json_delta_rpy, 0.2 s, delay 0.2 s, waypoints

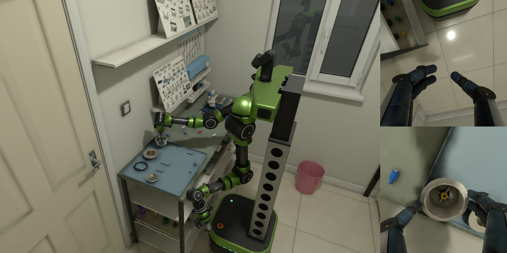R 703 38 852, 0 0 -100, -57 82 0, 84, tips 0 -49 145, 12 51 147, -12 52 146. L 160 479 675, 0 0 -100, -94 35 0, 26, tips 0 22 146, 12 -21 146, -12 -21 146. Base. Camera -166 1298 1980, 37 -74 -56, -89 -45 0

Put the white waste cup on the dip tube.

{"right": {"position": {"x": -78.3, "y": -4.8, "z": 22.4}, "rotation": {"roll": -0.5, "pitch": 0.4, "yaw": 0.0}, "grip": 0.55, "thumb": {"thumb_x": 0.0, "thumb_y": 17.5, "thumb_z": -0.9}, "index": {"index_x": 0.0, "index_y": -14.9, "index_z": 0.0}, "middle": {"middle_x": 0.0, "middle_y": -14.9, "middle_z": 0.0}}, "left": {"position": {"x": 0.3, "y": -0.5, "z": 0.6}, "index": {"index_x": 0.0, "index_y": 0.1, "index_z": 0.0}, "middle": {"middle_x": 0.0, "middle_y": 0.1, "middle_z": 0.0}}}
